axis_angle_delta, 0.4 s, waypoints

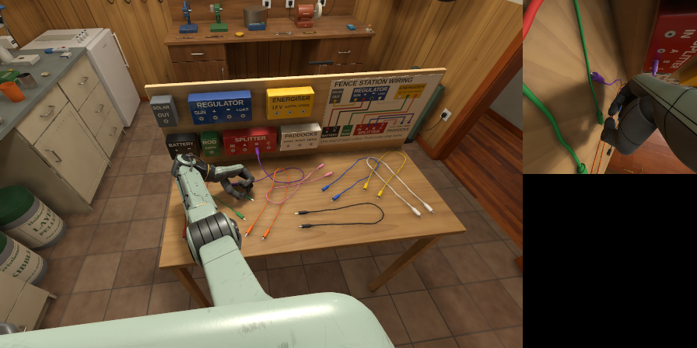R 56 621 25, 60 -52 -62, 65 76 0, 0, tips 22 43 129, 24 69 130, 8 52 89, -13 48 80. Base. Head 83 48. Camera 39 79 742, 8 66 -74, 99 -12 0

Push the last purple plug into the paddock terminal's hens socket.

position: 0.0 0.0 0.0; gripper: 1.1; thumb: 0.0 -0.8 0.0; index: -0.1 0.9 0.0; middle: 0.0 0.0 0.1; ring: 0.0 0.0 0.0
base: 0.0 0.0 0.0
